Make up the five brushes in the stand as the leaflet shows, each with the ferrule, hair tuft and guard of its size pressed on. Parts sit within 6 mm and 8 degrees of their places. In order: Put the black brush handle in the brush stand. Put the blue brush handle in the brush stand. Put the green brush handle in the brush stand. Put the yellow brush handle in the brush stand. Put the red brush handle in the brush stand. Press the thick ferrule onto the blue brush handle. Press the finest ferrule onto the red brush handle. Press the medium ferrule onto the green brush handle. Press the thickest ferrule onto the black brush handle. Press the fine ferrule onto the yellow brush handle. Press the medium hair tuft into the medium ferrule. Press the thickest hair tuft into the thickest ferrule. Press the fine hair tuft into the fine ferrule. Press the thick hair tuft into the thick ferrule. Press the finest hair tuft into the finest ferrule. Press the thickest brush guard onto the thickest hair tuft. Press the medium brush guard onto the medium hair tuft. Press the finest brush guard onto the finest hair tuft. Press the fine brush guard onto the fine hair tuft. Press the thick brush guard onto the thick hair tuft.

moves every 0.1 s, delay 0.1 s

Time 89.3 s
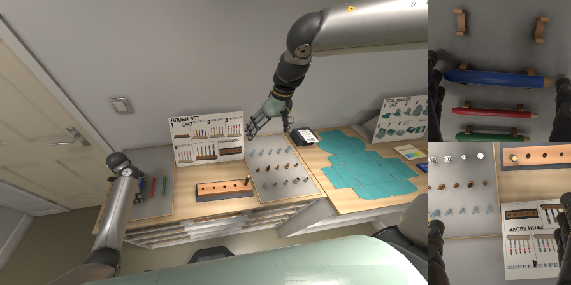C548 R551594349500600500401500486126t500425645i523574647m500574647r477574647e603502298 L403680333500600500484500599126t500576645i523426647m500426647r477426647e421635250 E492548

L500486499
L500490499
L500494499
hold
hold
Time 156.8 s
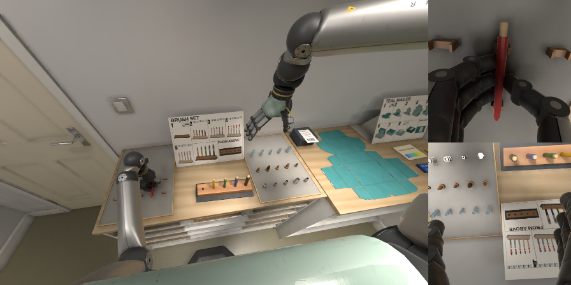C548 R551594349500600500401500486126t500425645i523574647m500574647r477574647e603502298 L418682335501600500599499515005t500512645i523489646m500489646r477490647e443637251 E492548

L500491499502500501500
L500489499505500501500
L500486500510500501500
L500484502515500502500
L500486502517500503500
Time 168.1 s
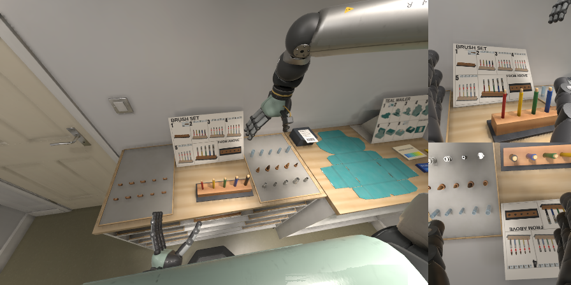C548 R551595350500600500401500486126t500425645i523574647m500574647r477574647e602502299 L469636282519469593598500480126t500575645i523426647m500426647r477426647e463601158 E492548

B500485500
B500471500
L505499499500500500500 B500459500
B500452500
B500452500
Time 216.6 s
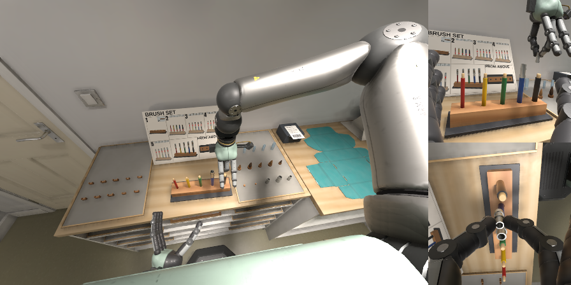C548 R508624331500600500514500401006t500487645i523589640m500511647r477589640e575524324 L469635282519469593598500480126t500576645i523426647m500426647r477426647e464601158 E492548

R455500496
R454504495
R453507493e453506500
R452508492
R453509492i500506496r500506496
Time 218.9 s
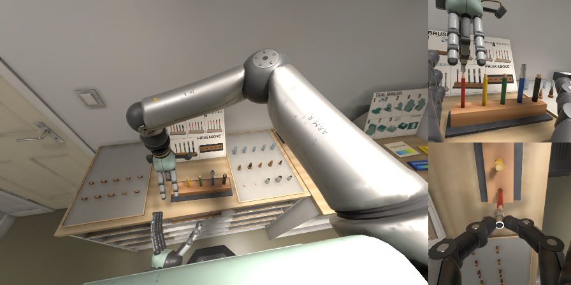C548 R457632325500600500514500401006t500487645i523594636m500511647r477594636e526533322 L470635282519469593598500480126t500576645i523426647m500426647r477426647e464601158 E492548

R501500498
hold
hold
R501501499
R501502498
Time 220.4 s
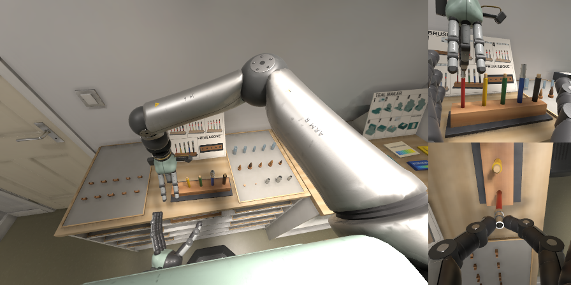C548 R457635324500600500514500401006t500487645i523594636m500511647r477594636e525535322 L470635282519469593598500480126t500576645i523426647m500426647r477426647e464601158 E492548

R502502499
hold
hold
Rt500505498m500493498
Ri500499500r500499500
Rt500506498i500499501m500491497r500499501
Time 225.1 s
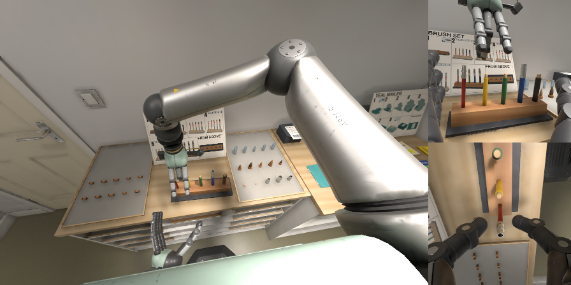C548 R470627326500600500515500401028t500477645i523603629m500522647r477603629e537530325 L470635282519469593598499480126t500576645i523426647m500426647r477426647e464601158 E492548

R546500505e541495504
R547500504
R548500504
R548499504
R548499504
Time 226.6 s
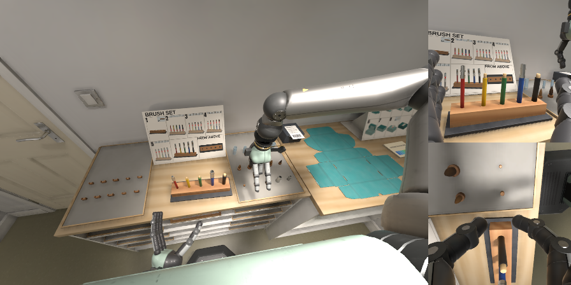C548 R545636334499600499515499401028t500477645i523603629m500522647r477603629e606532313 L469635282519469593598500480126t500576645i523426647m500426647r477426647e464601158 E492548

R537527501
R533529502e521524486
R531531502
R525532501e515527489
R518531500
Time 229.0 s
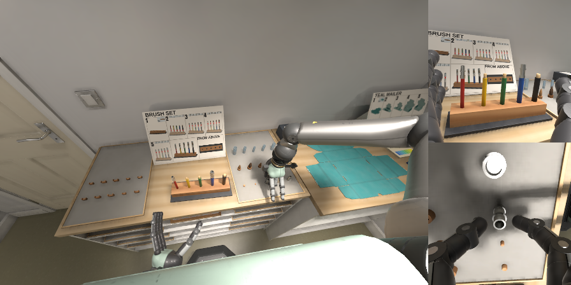C548 R568666336500600499515499401028t500477645i523603629m500522647r477603629e620553305 L469636282519469593598500480126t500576645i523426647m500426647r477426647e463602158 E492548

hold
R500497499501500499500
hold
hold
R500499499
hold
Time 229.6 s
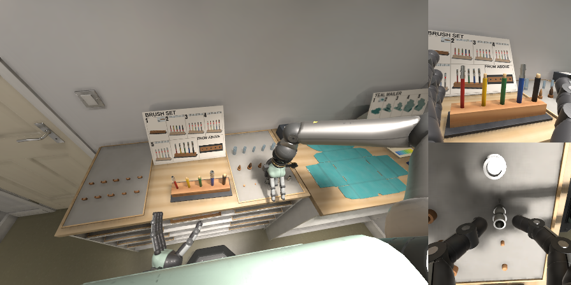C548 R568665336500600500515500401028t500477645i523603629m500522647r477603629e621553304 L469636282519469593598500480126t500576645i523426647m500426647r477426647e463602158 E492548

hold
Rt500501500m500498500
Rt500504500m500495500
hold
Rt500504500m500495500
Rt500504500m500495500
Rt500504500m500495500
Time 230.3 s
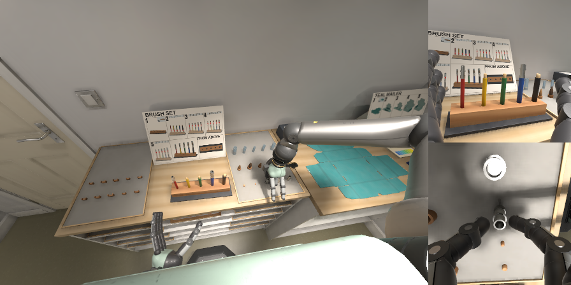C548 R568665336500600500515500401020t500480645i523603629m500517647r477603629e621553304 L469636282519469593598500480126t500576645i523426647m500426647r477426647e463602158 E492548

Rt500504500m500495500
Rt500504500m500495500
Rt500502501m500497500
Rt500502499i500499501m500495497r500499501
Rt500505497i500495504m500490495r500495504
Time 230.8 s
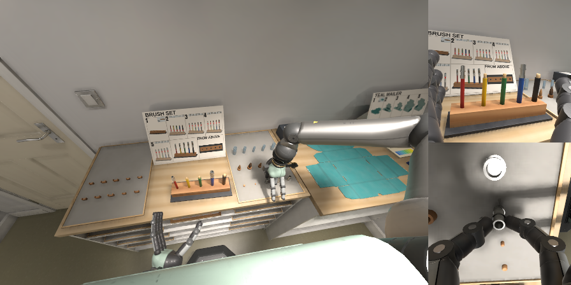C548 R568665336500600500515500401011t500484645i523603629m500513647r477603629e621553304 L469636282519469593598500480126t500576645i523426647m500426647r477426647e463602158 E492548

Rt500507497i500494505m500488495r500494505
Ri500494505r500494505
Ri500494505r500494505
Ri500494505r500494505
Ri500493505r500493505
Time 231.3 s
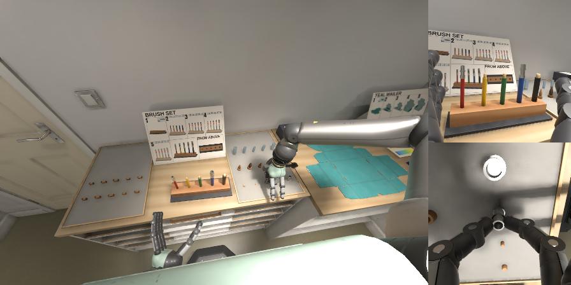C548 R568665336500600500515500401010t500484644i523596635m500511646r477596635e621553304 L469636282519469593598500480126t500576645i523426647m500426647r477426647e463602158 E492548

Ri500494504r500494504
hold
Ri500496502r500496502
Ri500496502r500496502
Ri500496502m500490496r500496502
Ri500495502r500495502
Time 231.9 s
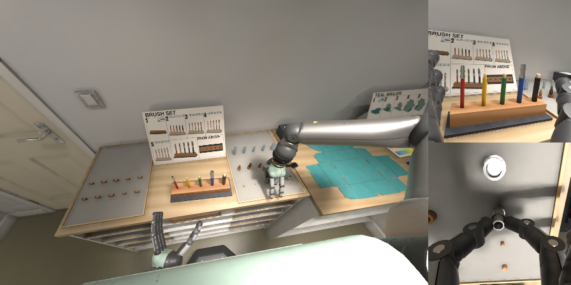C548 R568665336500600500515500401010t500484644i523584642m500511646r477584642e621553304 L469636282519469593598500480126t500576645i523426647m500426647r477426647e463602158 E492548

hold
Ri500495502r500495502
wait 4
R500496499
R499493499
R498489499
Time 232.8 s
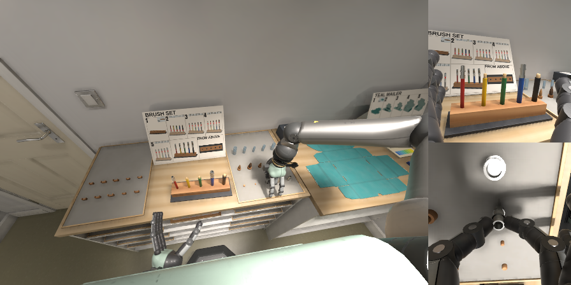C548 R569664336500600500515500401010t500484644i523579644m500511646r477579644e621553304 L469636282519469593598500480126t500576645i523426647m500426647r477426647e463602158 E492548

R496484499
R489475498
R481468496
R473462496
R467459496
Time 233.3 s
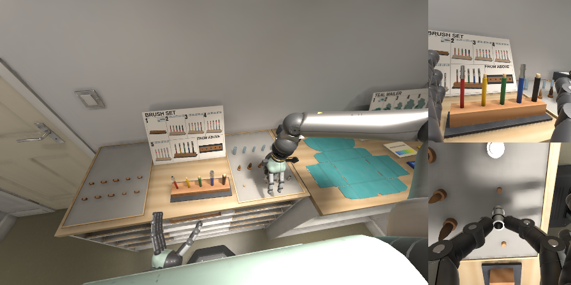C548 R563652336500600500515500401009t500484644i523579644m500511646r477579644e620549304 L469636282519469593598500480126t500576645i523426647m500426647r477426647e463602158 E492548

R466461495e482479514
R465464495e478473514
R465468495e474470514
R463471494e472472514
R462474494e469470513
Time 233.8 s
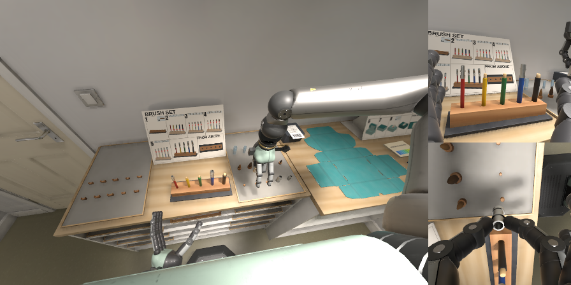C548 R544631334501600501515500401009t500484644i523579644m500511646r477579644e610535311 L469635282519469593598500480126t500576645i523426647m500426647r477426647e464601158 E492548

R462478495500500501500
R460481496e468482512
R460487496
R459493496
R459498495
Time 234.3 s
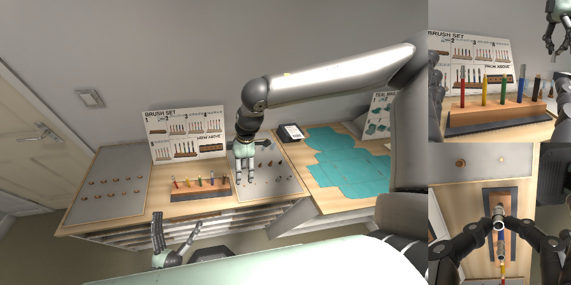C548 R523622332500600501515501401009t500484644i523579644m500511646r477579644e592524319 L469635282519469593598500480126t500576645i523426647m500426647r477426647e464601158 E492548

R457499494
R456499494e458497510
R455500495
R456501495
R457507494
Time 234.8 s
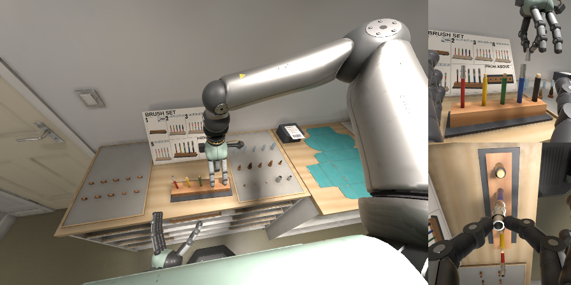C548 R499622329500600500515500401009t500484644i523579644m500511646r477579644e570523325 L469635282519469593598500480126t500576645i523426647m500426647r477426647e464601158 E492548

R461512494
R474514495
R490512497
R498509499
R500505499
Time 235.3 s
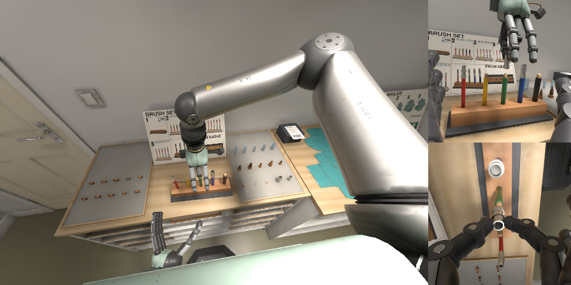C548 R485629327500600500515500401009t500484644i523579644m500511646r477579644e553528327 L470635282519469593598499480126t500576645i523426647m500426647r477426647e464601158 E492548

R501503499
hold
R500500499
hold
hold
hold
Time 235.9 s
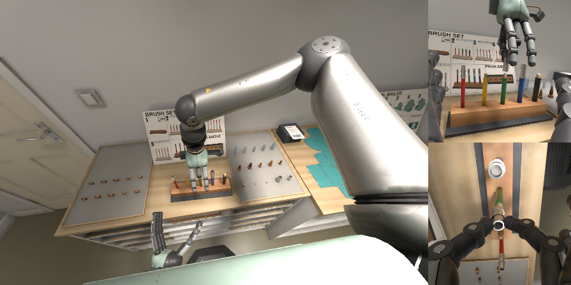C548 R485630327500600500515500401009t500484644i523579644m500511646r477579644e553529328 L469635282519469593598500480126t500576645i523426647m500426647r477426647e464601158 E492548

hold
hold
R502500499
hold
hold
R500499499
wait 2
R500499498
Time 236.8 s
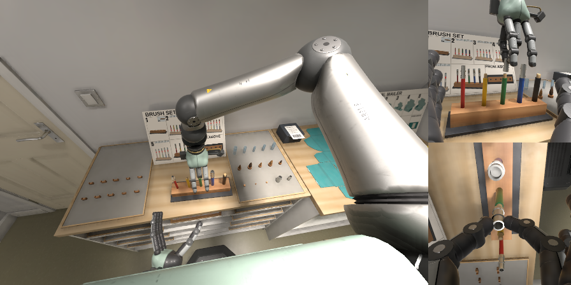C548 R485630327500600500515500401009t500484644i523579644m500511646r477579644e553529328 L469635282519469593598500480126t500576645i523426647m500426647r477426647e464601158 E492548

R499500498
R499500498
R500500498
R500501498
R500502499
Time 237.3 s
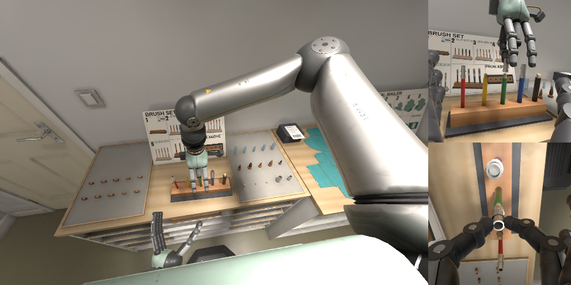C548 R485630327500600500515500401009t500484644i523579644m500511646r477579644e553529328 L469635282519469593598500480126t500576645i523426647m500426647r477426647e464601158 E492548

R500502499
R500502499
R501502499t500507497i500499501m500491497r500499501
R501502499
R501503498
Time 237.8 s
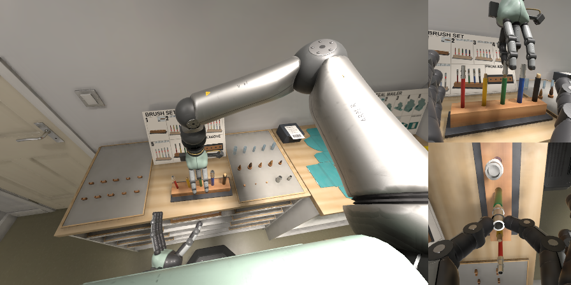C548 R485632327500600500515500401009t500485644i523579645m500512647r477579645e552530328 L469635282519469593598500480126t500576645i523426647m500426647r477426647e464601158 E492548

R500503498
R500502499
R500502500
R501502499
R501502499m500489496e498498499
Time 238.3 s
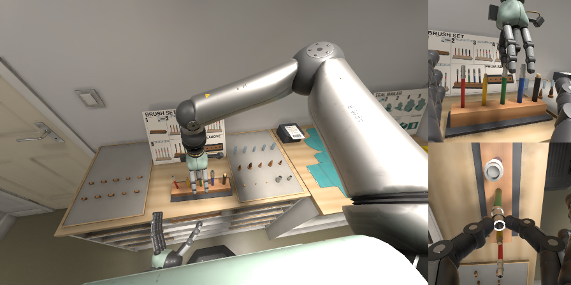C548 R485634327500600500515500401009t500485644i523578645m500512647r477578645e552531328 L469635282519469593598500480126t500576645i523426647m500426647r477426647e464601158 E492548

R500502499
hold
R501501499
R501501499t500504499m500493497
R500501499t500502500i500504498m500496499r500504498
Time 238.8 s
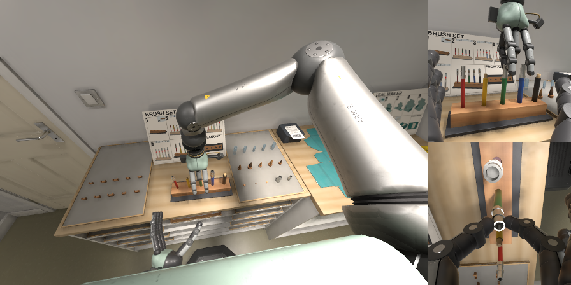C548 R485635327500600500515500401009t500485644i523578645m500512647r477578645e551531328 L469635282519469593598500480126t500576645i523426647m500426647r477426647e464601158 E492548

R500502499i500507496m500494498r500507496
Rt500504499
R500502499t500505498i500503498m500492497r500503498
R501502499t500506498i500499501m500491497r500498501
R501502499i500496502m500490496r500496502
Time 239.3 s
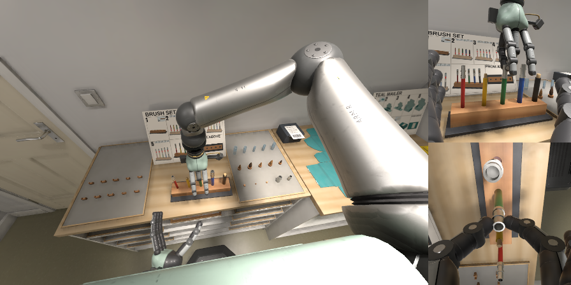C548 R484635327500600500515500401009t500485644i523584642m500512647r477584642e551531328 L469635282519469593598500480126t500576645i523426647m500426647r477426647e464601158 E492548

R501502499t500507497i500495502r500495502
Ri500496502r500496502
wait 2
Rt500503499m500495498
Rt500500501m500499500r500501499
Rt500499500i500500499m500501500
Rt500499500
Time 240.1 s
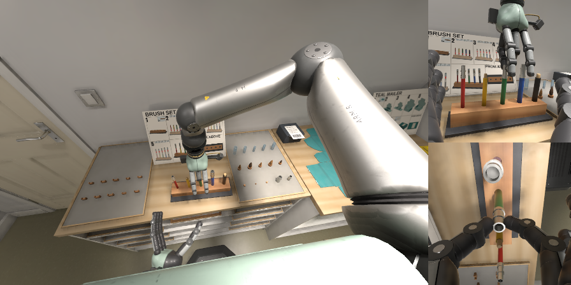C548 R485635327500600500515500401010t500485644i523579645m500512646r477578645e551532328 L469635282519469593598500480126t500576645i523426647m500426647r477426647e464601158 E492548

Rm500501500
Rt500499500i500501500m500501500
Rt500495500i500502499m500505500r500501500
Rt500490500i500512494m500510500r500510495
Rt500492500i500516491r500517490
R500499499t500496500i500514492m500505500r500516490
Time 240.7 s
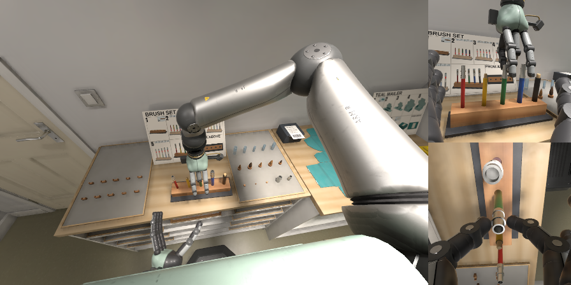C548 R485636327500600500515500401020t500480644i523582643m500517646r477582643e551532328 L469635282519469593598500480126t500576645i523426647m500426647r477426647e464601158 E492548

Ri500511492r500513491
Rt500501500i500508493
Ri500506495r500505496
R500498499t500499500i500504497m500501500
R501496499
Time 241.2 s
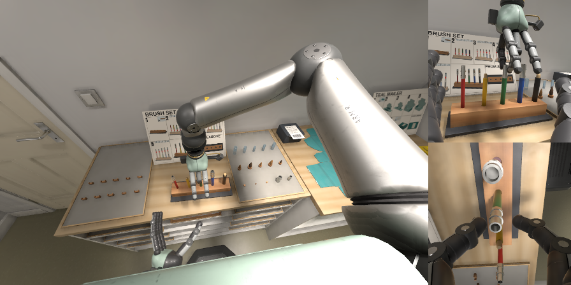C548 R485636327500600500515500401029t500476644i523600631m500522646r477601631e551532328 L469635282519469593598500480126t500576645i523426647m500426647r477426647e464601158 E492548

R501493499
R501489499m500501500
R503487499
R505485500
R518487502
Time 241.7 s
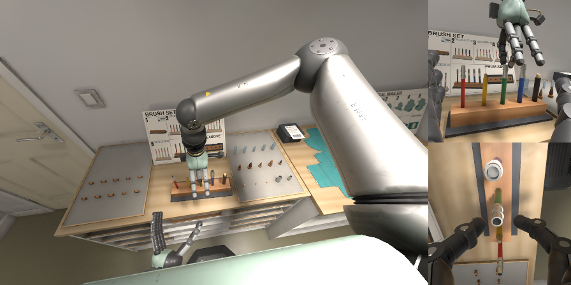C548 R485632327500600500515501401031t500475645i523602629m500524647r477602630e553529328 L469635282519469593598500480126t500576645i523426647m500426647r477426647e464601158 E492548

R539489504
R551493505499500500500
R552497505e547496493
R550500505
R548500504
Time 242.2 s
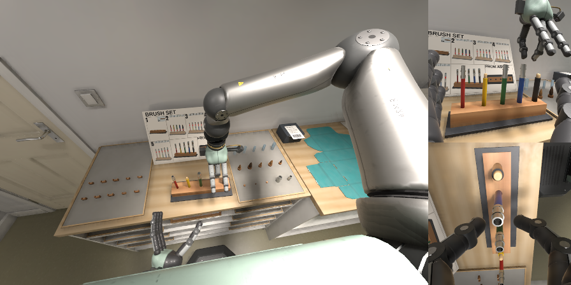C548 R504627329499600500515500401031t500475645i523602629m500524647r477602630e572526326 L469635282519469593598500480126t500576645i523426647m500426647r477426647e464601158 E492548

R547500504
R547500504
R547502505e540501482
R548505505
R546509505
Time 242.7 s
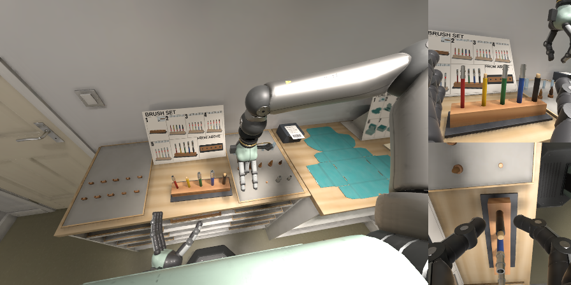C548 R531628332499600500515500401031t500475645i523602629m500524647r477602630e597527317 L469635282519469593598500480126t500576645i523426647m500426647r477426647e464601158 E492548

R546514504
R545518504
R544520504e528514480
R542521504
R541522504
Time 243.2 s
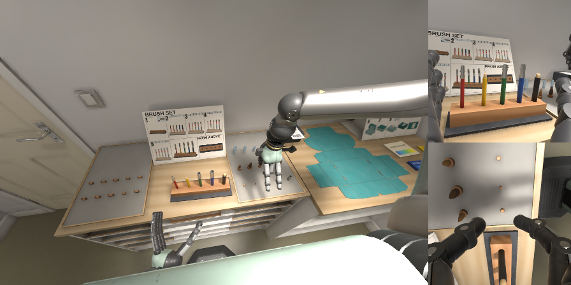C548 R556637335499600499515499401031t500475645i523602629m500524647r477602630e616534306 L469635282519469593598500480126t500576645i523426647m500426647r477426647e463601158 E492548

R540523504e523523480
R539525503
R536528503e517524483
R529529503
R521528501e507521492
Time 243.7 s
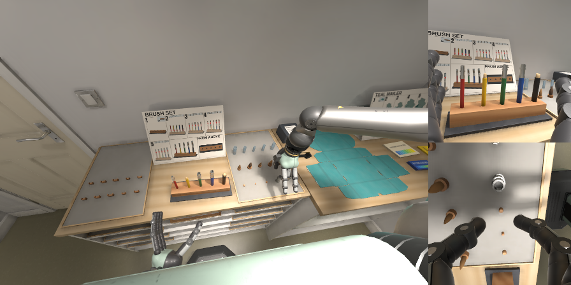C548 R578651338499600499515499401031t500475645i523602629m500524647r477602630e627546296 L469636282519469593598500480126t500576645i523426647m500426647r477426647e463602158 E492548

R509523500501500499500
R501517498
R499510499
R499506498
R499502498
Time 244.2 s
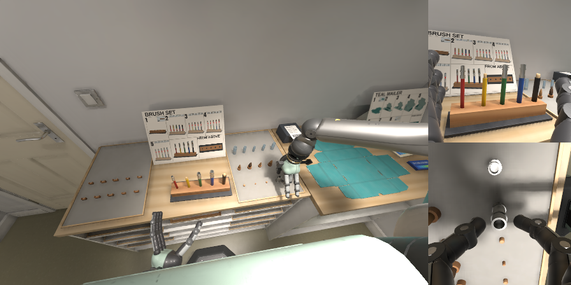C548 R584662339500600500515500401032t500475645i523602629m500524647r477602630e628552295 L469635282519469593598500480126t500576645i523426647m500426647r477426647e463601158 E492548

R499500498
hold
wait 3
R498499499
hold
R498499499
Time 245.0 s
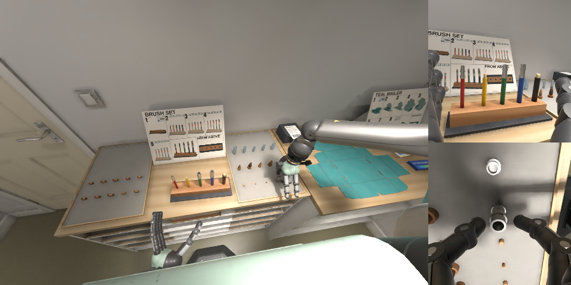C548 R583663338500600500515500401032t500475645i523602629m500524647r477602630e628553295 L469635282519469593598500480126t500576645i523426647m500426647r477426647e463601158 E492548

hold
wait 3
R499498500
hold
R500498500
R500499500
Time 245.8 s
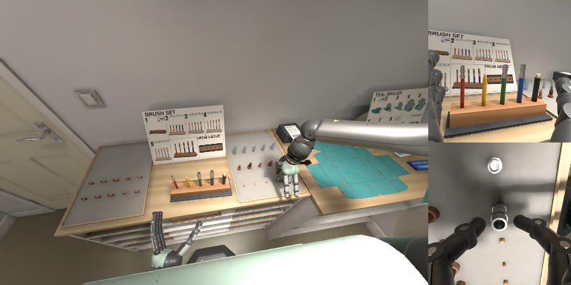C548 R583663339500600500515500401032t500475645i523602629m500524647r477602630e628553295 L469635282519469593598500480126t500576645i523426647m500426647r477426647e463601158 E492548

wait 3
Rt500503500m500497500
Rt500504500m500495500
hold
Rt500504500m500495500
Rt500504500m500495500
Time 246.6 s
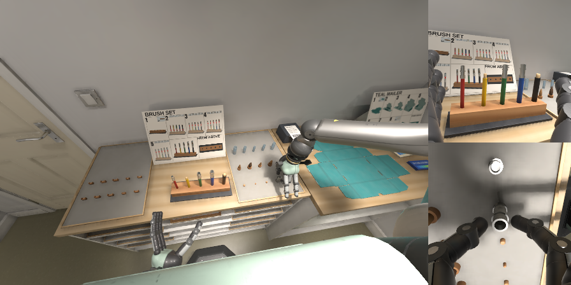C548 R583663339500600500515500401025t500478645i523602629m500520647r477602630e628553295 L469635282519469593598500480126t500576645i523426647m500426647r477426647e463601158 E492548

Rt500504500m500495500
Rt500504500m500495500
Rt500504500m500495500
Rt500501500m500497499
Rt500503499i500498501m500493497r500498502
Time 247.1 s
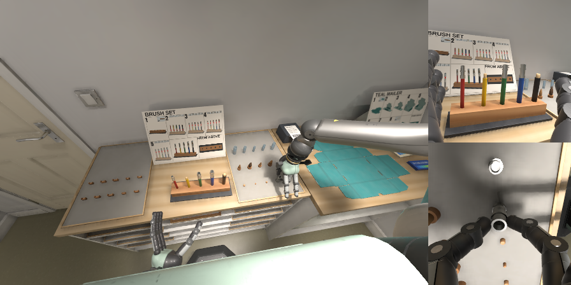C548 R583663339500600500515500401015t500482645i523602629m500515647r477602630e628553295 L469635282519469593598500480126t500576645i523426647m500426647r477426647e463601158 E492548

Rt500506497i500494505m500488494r500494505
Ri500494505m500489495
Rt500508497i500494505m500489496r500494505
Ri500494505r500494505
Ri500493505r500493505
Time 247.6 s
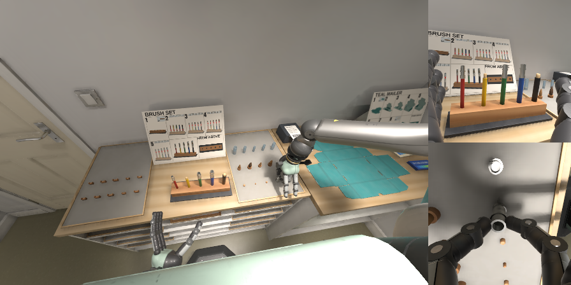C548 R583663339500600500515500401013t500482644i523596634m500513646r477597634e628553295 L469635282519469593598500480126t500576645i523426647m500426647r477426647e463601158 E492548

Rt500507498i500493505
hold
Ri500495503r500496503
Ri500497502r500495503
Rr500497502
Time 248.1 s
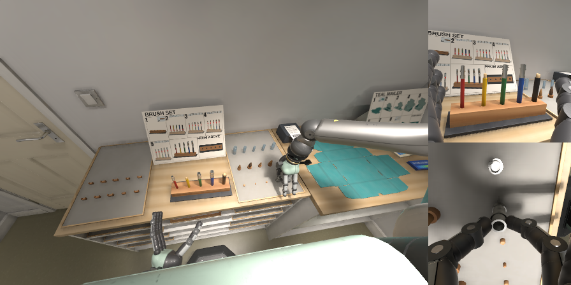C548 R583663339500600500515500401013t500483644i523588641m500514646r477589640e628553295 L469635282519469593598500480126t500576645i523426647m500426647r477426647e463601158 E492548

Ri500498501r500499500
Ri500499500r500499500
hold
Ri500498501r500497502
Ri500496502r500496502
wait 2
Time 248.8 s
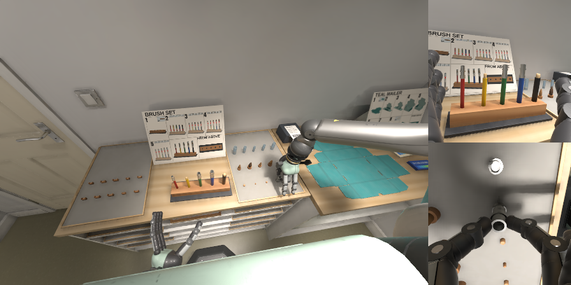C548 R583663339500600500515500401013t500483644i523583643m500514646r477583643e628553295 L469635282519469593598500480126t500576645i523426647m500426647r477426647e463601158 E492548

hold
R499498499i500498501r500498501
R499495499
R499493499
R498490499
R496485498
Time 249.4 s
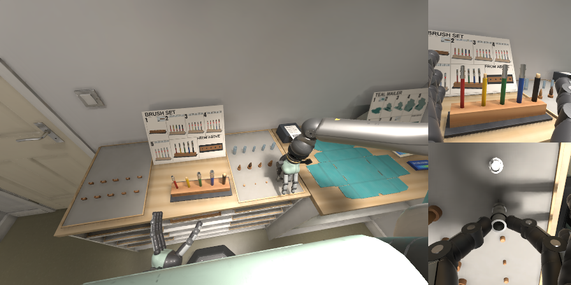C548 R583661339500600500515500401013t500483644i523580645m500514646r477579645e628552295 L469635282519469593598500480126t500576645i523426647m500426647r477426647e463601158 E492548

R487479498
R476474497
R466470496
R460467494
R457468493
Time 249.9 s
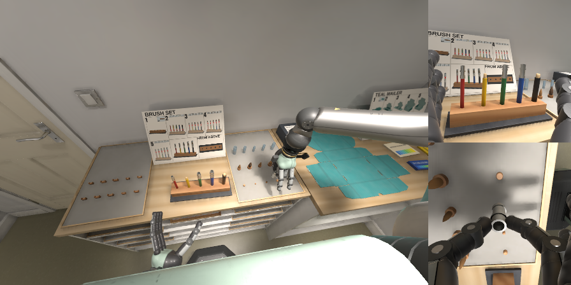C548 R571648338500600500515500401013t500483644i523580645m500514646r477579645e626548297 L469635282519469593598500480126t500576645i523426647m500426647r477426647e463601158 E492548

R457473493e478479522
R457477493e473475523
R457479494
R457482494e469479521
R456483494e465475521
